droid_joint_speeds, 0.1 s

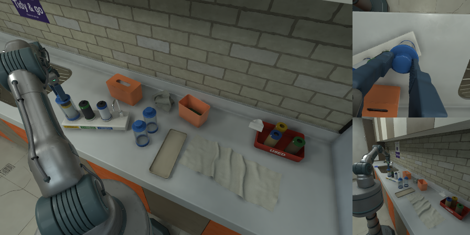R joints -63 60 54 0 65 72, 357 657 212, -1 1 -100, 14 99 1, 40. Torso joints 391. Base. Camera 49 -263 901, 56 34 -76, 53 -85 1

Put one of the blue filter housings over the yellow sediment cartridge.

[0.02, 0.01, -0.01, -0.01, 0.00, 1.08, 0.66, 0.000, 0.000, 0.000, 0.00]
